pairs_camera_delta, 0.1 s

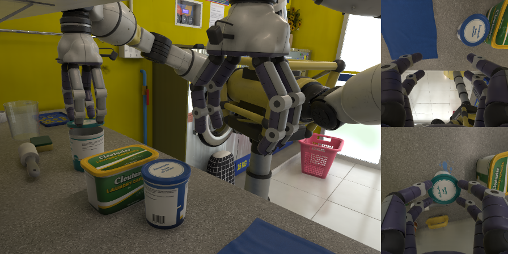R -327 -38 785, 0 97 22, 58 18 -80, 72, tips 30 -47 234, 29 50 234, -29 50 234, -29 -51 235. L 100 6 527, -5 95 29, -72 -23 65, 129, tips 30 78 235, 29 -77 235, -29 -78 235, -29 77 235. Camera 382, 4 -96 -29

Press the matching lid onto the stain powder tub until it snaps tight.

R: position x=-1 y=+13 z=+2 rotation rx=-0.1 ry=+0.1 rz=-0.1 grip=-15 thumb thumb_x=+0 thumb_y=+5 thumb_z=-1 index index_x=+0 index_y=-11 index_z=-2 middle middle_x=+0 middle_y=-10 middle_z=-2 ring ring_x=+0 ring_y=+12 ring_z=-2 | L: position x=+0 y=+0 z=+0 grip=+1 thumb thumb_x=+0 thumb_y=+0 thumb_z=+0 index index_x=+0 index_y=+0 index_z=+0 middle middle_x=+0 middle_y=+0 middle_z=+0 ring ring_x=+0 ring_y=+0 ring_z=+0
